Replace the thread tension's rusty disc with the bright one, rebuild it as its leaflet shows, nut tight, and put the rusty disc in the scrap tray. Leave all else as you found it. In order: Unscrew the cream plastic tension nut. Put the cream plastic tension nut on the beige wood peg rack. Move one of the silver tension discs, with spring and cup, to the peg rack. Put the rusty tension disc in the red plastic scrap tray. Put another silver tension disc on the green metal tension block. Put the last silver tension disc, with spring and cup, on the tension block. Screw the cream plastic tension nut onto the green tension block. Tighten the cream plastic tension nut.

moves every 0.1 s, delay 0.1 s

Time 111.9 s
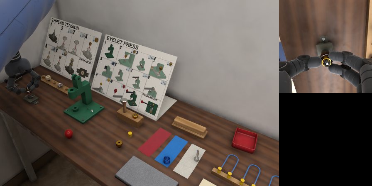C536 R359678500504600505573494568014t500480658i515516660m485518661e435534449

R499496499
R499495499
R499494499
R499493499
R499492499
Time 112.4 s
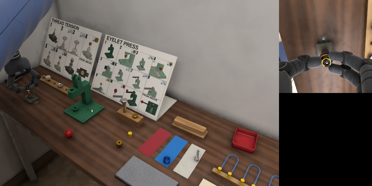C536 R359677500504600505573494568014t500480658i515516660m485518661e435533449

R499492500
R499492500
R499493500
R499493499
R500493499
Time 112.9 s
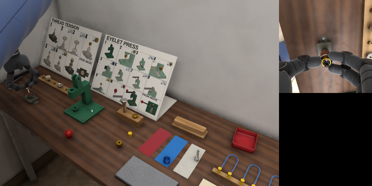C536 R359673500504600505573494568014t500480658i515516660m485517661e435531448

R500494499
R500495499
R499496499
hold
hold
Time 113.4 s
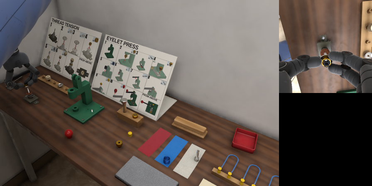C536 R359671500504600505573494568014t500480658i515516660m485517661e436529447

R503498503
R506497507499500500500
R507497510
R508498512499501500500
R509499514
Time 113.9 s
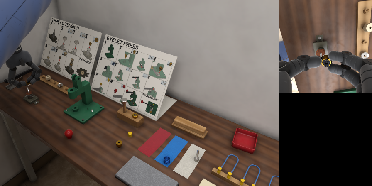C536 R362670504504600503573494568014t500480658i515515660m485517661e436529447

R510499516499501501500
R511499517
R512500518500501501500
R512501519500501501500
R513501520499501501500
